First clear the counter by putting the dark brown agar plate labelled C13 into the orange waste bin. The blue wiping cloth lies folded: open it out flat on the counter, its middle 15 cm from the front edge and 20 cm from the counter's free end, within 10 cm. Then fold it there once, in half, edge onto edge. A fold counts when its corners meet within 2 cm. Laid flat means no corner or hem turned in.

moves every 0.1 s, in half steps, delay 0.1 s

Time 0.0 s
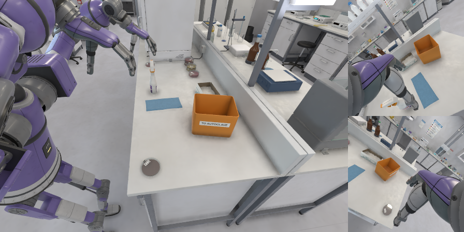C543 R456555355500600500599500513096t515488623i521606624m504606625r487607622e442529279 L462579449500600500401500487096t515512623i521394624m504394625r487393622e371560462

hold
R506508491
R516518475500498500500
R529534455500494500500
R541546437500492500500
R547554427500492500500
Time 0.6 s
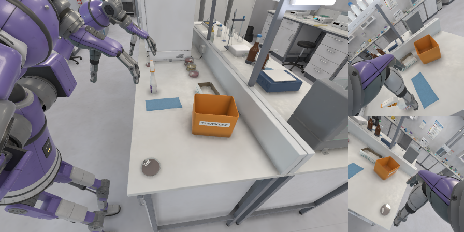C543 R462561346500600500599500517096t515488623i521606624m504606625r487607622e445535270 L462579450500600500401500487096t515512623i521394624m504394625r487393622e371560462

R548556425500492500500
R548558425500490500500
R550558423500490500500e490562418
R550558423500492500500
R548558423500492500500
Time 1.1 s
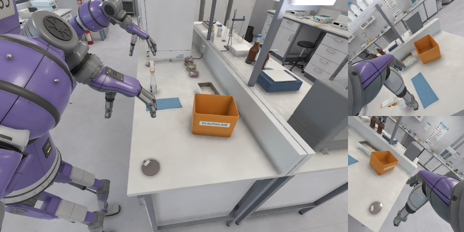C543 R474576326500600500597500525096t515488623i521606624m504606625r487607622e444552248 L462579449500600500401500487096t515512623i521394624m504394625r487393622e371560462

R550558423500490500500
R550558423498490500500
R550558423498492500500
R550558423500492500500
R550558425500492500500
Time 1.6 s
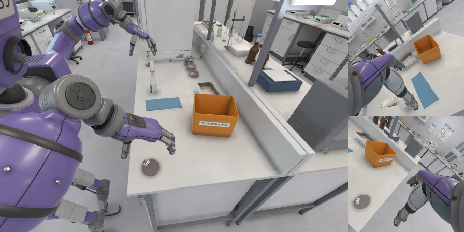C543 R487591306500600500594500533096t515488623i521606624m504606625r487607622e436568232 L462579449500600500401500487096t515512623i521394624m504394625r487393622e371560462

R548556425500492500500
R541548437500492500500e467524472
R531536454500494500500
R516520473
R507510487
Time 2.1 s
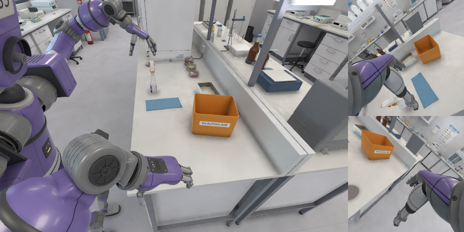C543 R496602291500600500592500538096t515488623i521606624m504606625r487607622e428575226 L462579449500600500401500487096t515512623i521394624m504394625r487393622e371560462

hold
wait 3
E501503
E506521
E515549
E523575
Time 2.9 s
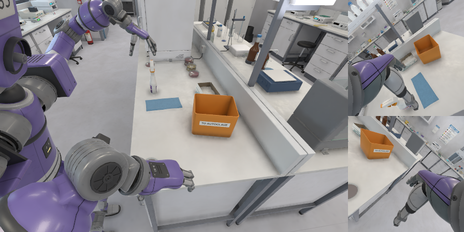C543 R497602291500600500592500538096t515488623i521606624m504606625r487607622e428575225 L462579449500600500401500487096t515512623i521394624m504394625r487393622e371560462

E526585
E522571
hold
hold
hold
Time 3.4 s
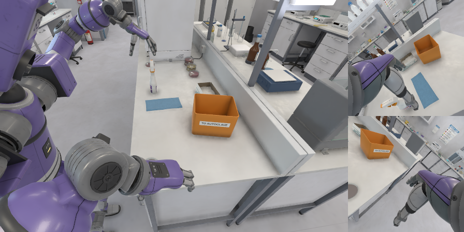C543 R497602291500600500592500538096t515488623i521606624m504606625r487607622e428575226 L462579449500600500401500487096t515512623i521394624m504394625r487393622e371560462

hold
hold
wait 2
R500506500e502508501 L500504500
R502520501e510534501 L502518501499500502500e504516501
R502538501499500502500e518562502 L504536501e508534503
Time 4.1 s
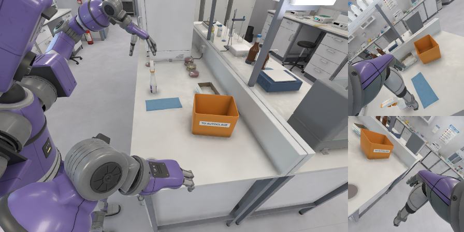C543 R497603291500600500592500538096t515488623i521606624m504606625r487607622e429578226 L462579449500600500401500487096t515512623i521394624m504394625r487393622e371561462

R502550501e518576502 L504550501499500502500e508550503
R502554501e515578501 L502554501e507562505
R500548500500500500500e513572500 L498550499e507564505
R498542499e512566502 L498542499e507560505
R498538499e512562502 L498538499e508552503
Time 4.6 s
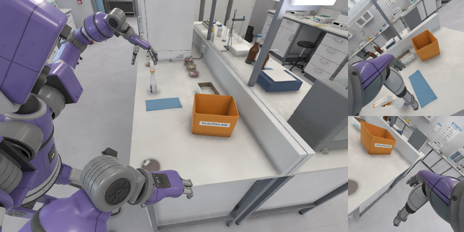C543 R497617291499600500592501538096t515488623i521606624m504606625r487607622e433597226 L463593450499600500401499487096t515512623i521394624m504394625r487393622e373576463

R500540500e510562501 L498540499e506552502
R500540500e510560501 L498540499e506554502
R500542500e509564503 L498544499e505556504
R500536500501500498500e509560503 L498538499501500498500e503548503
R499528502e511554504 L500528500e502538501
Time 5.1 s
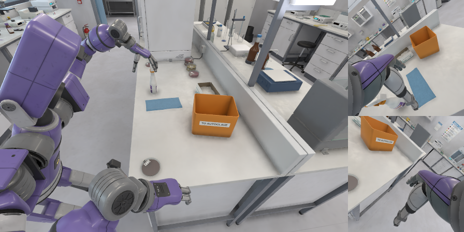C543 R497627291499600500592501538096t515488623i521606624m504606625r487607622e436613226 L462604449499600500401499487096t515512623i521394624m504394625r487393622e374591464

R498514499e514542507 L498514499e501522498
Re511524506
hold
hold
hold
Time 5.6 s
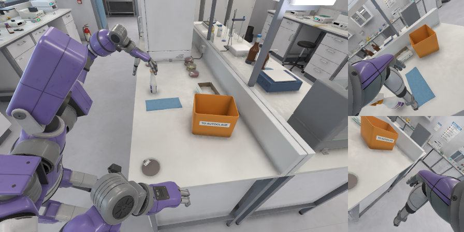C543 R497630291500600500592500538096t515488623i521606624m504606625r487607622e438619227 L462606449500600500401500487096t515512623i521394624m504394625r487393622e374593464

hold
hold
L499508502498498499500
L500520506493494502500
L501536509489492502500e500528506
L503550510486488503500
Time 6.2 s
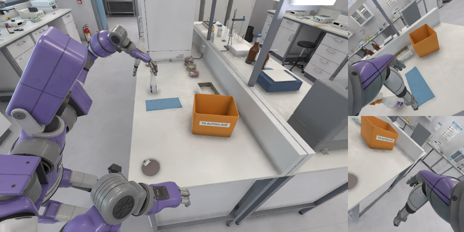C543 R497630291500600500592500538096t515488623i521606624m504606625r487607622e438619227 L462609450499600497401499484096t515512623i521394624m504394625r487393622e374597464

L505560504483488505500
L510572495480486508500
L519582483478486509500
L527588467476488508500e532572505
L534590446475492510500e553588500
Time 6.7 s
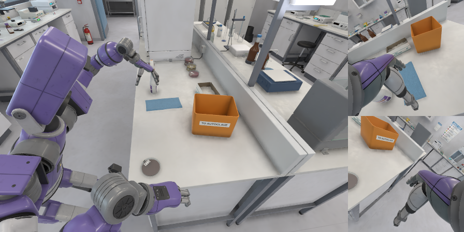C543 R497630291500600500592500538096t515488623i521606624m504606625r487607622e438619227 L465627448495598479404489473096t515512623i521394624m504394625r487393622e379613467

L545588423477496511500e570584493
L550586401481500512500e578580485
L553574377486504510500e594570476
R500500500 L551560357488508509500e603558467
L547546347495512507500e608540460
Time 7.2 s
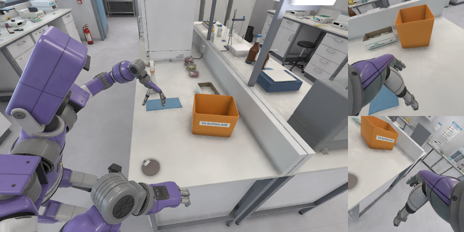C543 R497630291500600500592500538096t515488623i521606624m504606625r487607622e438619227 L476648422486591462406475475096t515512623i521394624m504394625r487393622e401633462

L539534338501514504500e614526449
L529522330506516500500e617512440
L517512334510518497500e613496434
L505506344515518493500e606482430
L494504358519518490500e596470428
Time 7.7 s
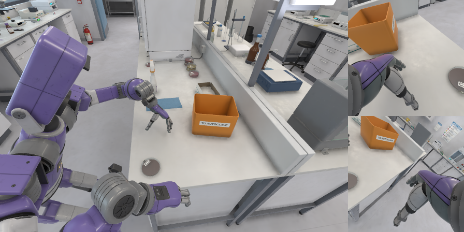C543 R497630291500600500592500538096t515488623i521606624m504606625r487607622e438619227 L484655380479593469404474488096t515512623i521394624m504394625r487393622e431635445

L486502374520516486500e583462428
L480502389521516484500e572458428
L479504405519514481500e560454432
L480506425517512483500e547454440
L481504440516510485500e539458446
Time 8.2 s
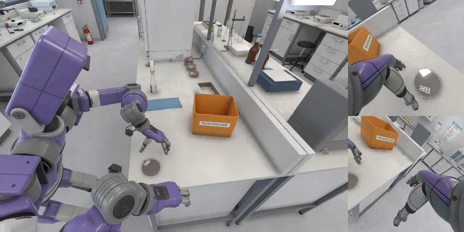C543 R497630291500600500592500538096t515488623i521606624m504606625r487607622e438619227 L480656351490599489401489498096t515512623i521394624m504394625r487393622e449623427

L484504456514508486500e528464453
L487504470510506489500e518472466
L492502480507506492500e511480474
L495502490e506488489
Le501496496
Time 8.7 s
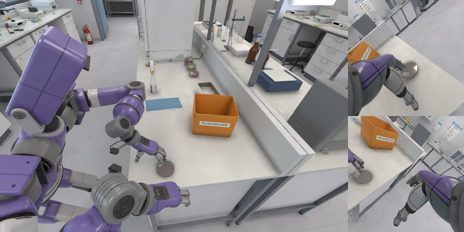C543 R497630291500600500592500538096t515488623i521606624m504606625r487607622e438619227 L477657342500600500400500504096t515512623i521394624m504394625r487393622e454617419

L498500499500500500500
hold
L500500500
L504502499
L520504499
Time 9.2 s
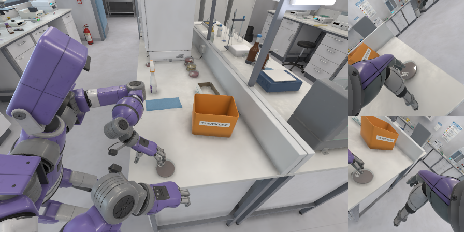C543 R497630291500600500592500538096t515488623i521606624m504606625r487607622e438619227 L477657342500600500400500504096t515512623i521394624m504394625r487393622e454617418

L536506496
L551508493
L558512491
L556514492
L546518495
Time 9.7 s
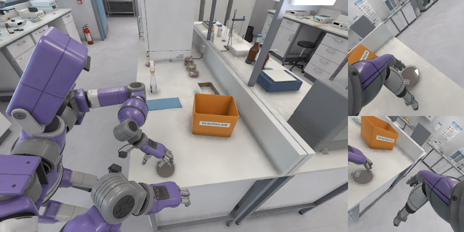C543 R497630291500600500592500538096t515488623i521606624m504606625r487607622e438619227 L488659340500600500400500504096t515512623i521394624m504394625r487393622e455618416

L527526497
L509532499
L500528500e499510497
L500518500e499500502
L500508500500500500500
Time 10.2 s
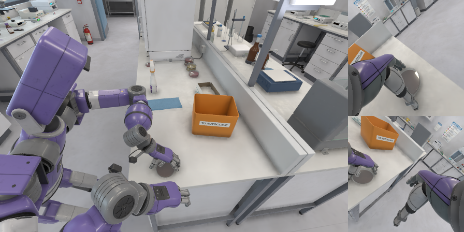C543 R497630291500600500592500538096t515488623i521606624m504606625r487607622e438619227 L493666340500600500400500504096t515512623i521394624m504394625r487393622e455621415

hold
hold
hold
L500504500
L500508500
hold
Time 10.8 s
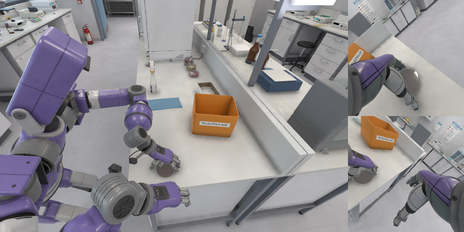C543 R497630291500600500592500538096t515488623i521606624m504606625r487607622e438619227 L493667340500600500400500504096t515512623i521394624m504394625r487393622e455621416

hold
hold
L500502500t500496501i500505501m500506500r500505500
L500500500
L500498500i500505501r500505500
Lt500494500i500506500m500506500r500505500
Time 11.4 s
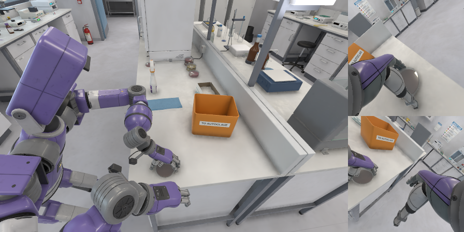C543 R497630291500600500592500538096t515488623i521606624m504606625r487607622e438619227 L493667340500600500400500504095t515508624i521399625m504398625r488398622e455621416

Lt500494500m500506500r500505500
Lt500494500i500505500m500506500r500505500
L500498500t500499500i500499500m500506500r500505500
L500482500t500493502i500503501m500502501r500506500
L502462501t500487502i500506501m500503501
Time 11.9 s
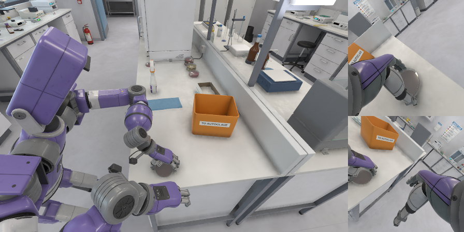C543 R497630291500600500592500538096t515488623i521606624m504606625r487607622e438619227 L493666340500600500400500504087t516505624i521403625m504404625r488405622e455621416

L503446503t500481502i500509501m500504501
L509438510t499483501m500505500
L519436524503498499500r500503500
L531432537t499485501
L544432550504498499500e489460524
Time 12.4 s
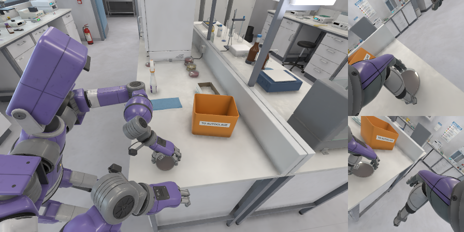C543 R497630291500600500592500538096t515488623i521606624m504606625r487607622e438619227 L496651343500600501400500503084t515502625i521405626m504403625r487407621e455613418

L551432559504496499500e487458525
L552434561505496498500e485460524
Re500502500 L550434561503496497500
L552434561505496498500
L554436562505496498500
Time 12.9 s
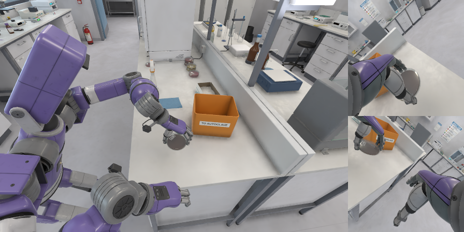C543 R497630291500600500592500538096t515488623i521606624m504606625r487607622e438619228 L509634358501600504400501500084t515502625i521405626m504403625r487407621e452604423

L556436563505496498500
L557446567505496498500
L562454571505496498500
L563466574505496498500e496482499
L566476577503496497500e496486499
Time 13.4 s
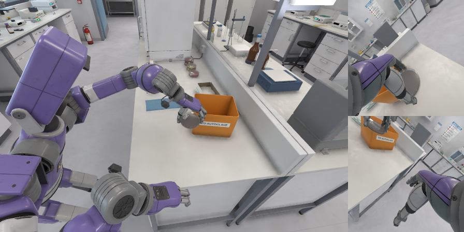C543 R497630291500600500592500538096t515488623i521606624m504606625r487607622e438619228 L524619376502600509400503497084t515502625i521405626m504403625r487407621e450597423

L566486577503496497500e501488492
L567496579505496498500
L568500577506496496500
L566502577506496496500
L563502574505498498500
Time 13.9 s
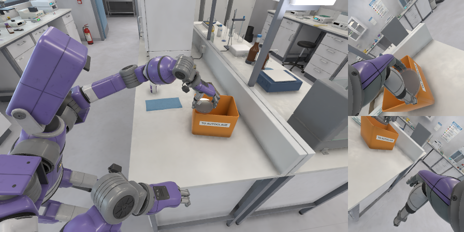C543 R497630291500600500592500538096t515488623i521606624m504606625r487607622e438619228 L542617396504599512400505493084t515502625i521405626m504403625r487407621e452596418

L552502557505498498500
L536502541
L519500519
hold
hold
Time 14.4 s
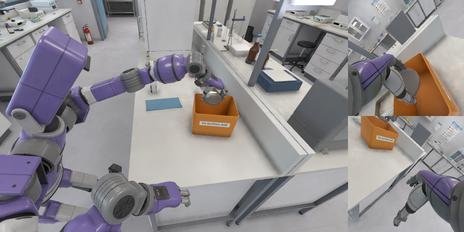C543 R497630291500600500592500538096t515488623i521606624m504606625r487607622e438619228 L552617408504599514400506492084t515502625i521405626m504403625r487407621e455594408

hold
L503520499502500501500
L504542499501502503500
L506558500502502505500
L504564499502502505500
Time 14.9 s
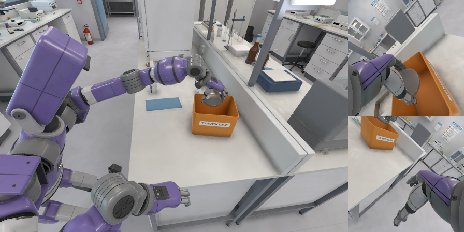C543 R497630291500600500592500538096t515488623i521606624m504606625r487607622e438619228 L552623408504599516400505493084t515502625i521405626m504403625r487407621e456598409

L503566499501502504500
L502566501500500506500
L502566501500498506500
L503566499
L501566498499500504500
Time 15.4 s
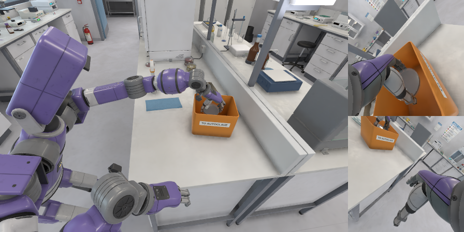C543 R497630291500600500592500538096t515488623i521606624m504606625r487607622e438619228 L553640408499599516400500493084t515502625i521405626m504403625r487407621e457607410

L499564497498500506500
L494564494497500509500e503520492
L489560490496498511500
L485550488495498513500i499508501m501505500r501504501
L482544485495498513500
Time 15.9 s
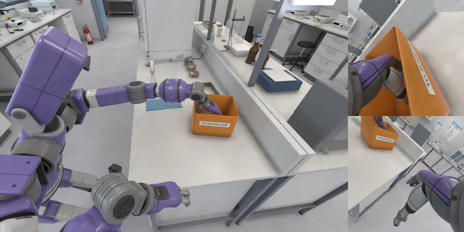C543 R497630291500600500592500538096t515488623i521606624m504606625r487607622e438619228 L551656406491599514401492493084t515502625i521405626m504403625r487407621e458613408

L488522492497498509500
L496506499r501502500
hold
L500500500
hold
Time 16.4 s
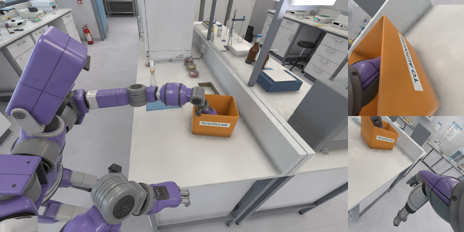C543 R497630291500600500592500538096t515488623i521606624m504606625r487607622e438619228 L549661405485598512401486492084t515502625i521405626m504403625r488406622e458614407

hold
Lt500489501i499506501m500504500r500502500
Lt500496500i500502500m500501500r500501500
Lt500501500i500499500m500499500r500499500
Lt500501500r500498500
Lt500501500i500498500m500498500r500497500
Lt500502500i500498500m500497500r500497500
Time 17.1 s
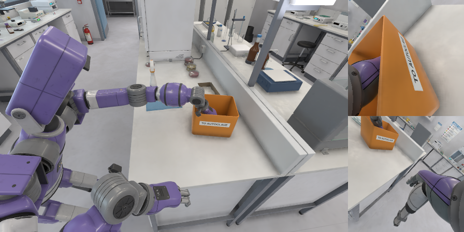C543 R497630291500600500592500538096t515488623i521606624m504606625r487607622e438619228 L549661405485598512401486492088t515505624i521403626m504401625r488405622e458614407

Lt500505500i500495500m500494500r500493500
Lt500507499i500495500m500493500r500490500
Li500494499
hold
hold
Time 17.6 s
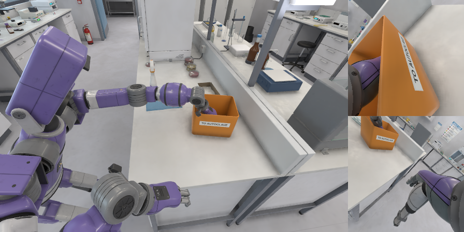C543 R497630291500600500592500538096t515488623i521606624m504606625r487607622e438619228 L549661405486598512401486492096t515512623i521396625m504394625r488394622e458614407

Lr500499500
L502496501501500498500
L509482505503502492500
L515462512505502487500
L516438514505502485500
L514420514505502487500
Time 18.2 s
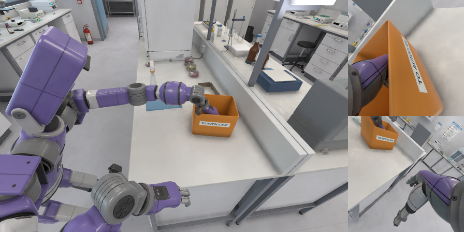C543 R497630291500600500592500538096t515488623i521606624m504606625r487607622e438619228 L551655407492599514401493493096t515512623i521395624m504394625r488393622e457611409

L508412507504502489500
L501412503503502492500
L497408501501502492500
L496410501501500492500
L492406504501500492500
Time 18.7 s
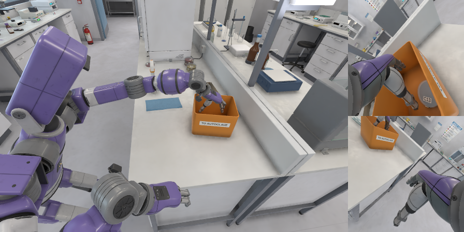C543 R497630291500600500592500538096t515488623i521606624m504606625r487607622e438619228 L553632408501599517400502494096t515512623i521395624m504394625r488393622e456601410

L484410509500502494500e484454515
L457436531497506497500
L429466555496508501500
L415488571495506502500
L414494569495506502500
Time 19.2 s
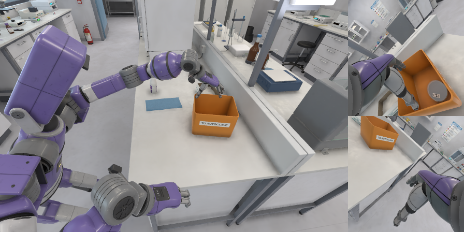C543 R497630291500600500592500538096t515488623i521606624m504606625r487607622e437619227 L542616416506599515400506498096t515512623i521395624m504394625r488393622e447597429

L412506566492508504500
L415518565492508504500e422524587
Re502502501 L419534565494508504500
L419548565494508504500
L428556557493508502500
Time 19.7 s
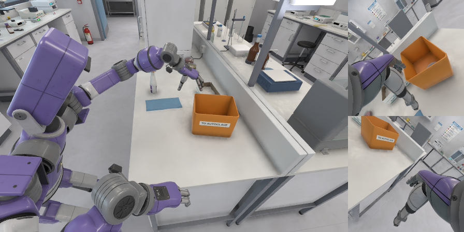C543 R497630291500600500592500538096t515488623i521606624m504606625r487607622e438619227 L521619433505599510400504504096t515512623i521395624m504394625r488393622e427604452

L429572555494506504500
L432570554494506504500
L432570554494508504500
L432570552495508502500
L432570552495508502500
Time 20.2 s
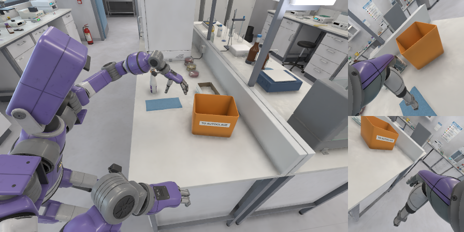C543 R497630291500600500592500538096t515488623i521606624m504606625r487607622e438619227 L502637447503600505401503511096t515512623i521395624m504394625r488393622e405613463

L434570553493508502500
L437570552492506504500
L449568541495504502500
L464566530497504501500
L482558515
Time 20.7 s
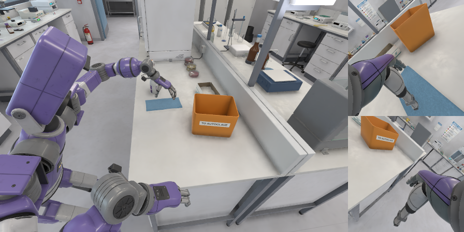C543 R497630291500600500592500538096t515488623i521606624m504606625r487607622e438619227 L487655459502600500401502516096t515512623i521395624m504394625r488393622e388615466

L494548506
L500528500
hold
hold
hold
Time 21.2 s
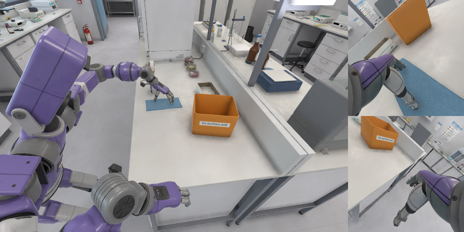C543 R497630291500600500592500538096t515488623i521606624m504606625r487607622e438619227 L486663461502600500401502517096t515512623i521395624m504394625r488393622e387616466

L498508499499498502500
L498516499
L498518499500498500500
L499516497
L500508487500496500500
L500504470500492500500
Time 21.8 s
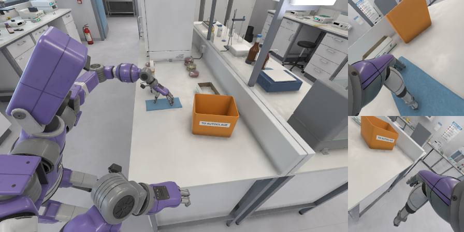C543 R497630291500600500592500538096t515488623i521606624m504606625r487607622e438619227 L485666460502600500401502515096t515512623i521395624m504394625r488393622e387617466

L501504449500486500500
L502504435499480502500
L504502423499478502500t501500500
L504504418500476500500
L502504418500476500500
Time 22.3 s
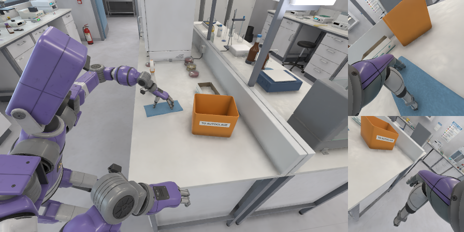C543 R497630291500600500592500538096t515488623i521606624m504606625r487607622e438619227 L486666445502600500400502500096t515512623i521395624m504393625r488393622e389618466

L501502420499476502500e540504495
L504502418499476502500
L504502417500476500500
L503502414500476500500m501501501
L503502416500476500500
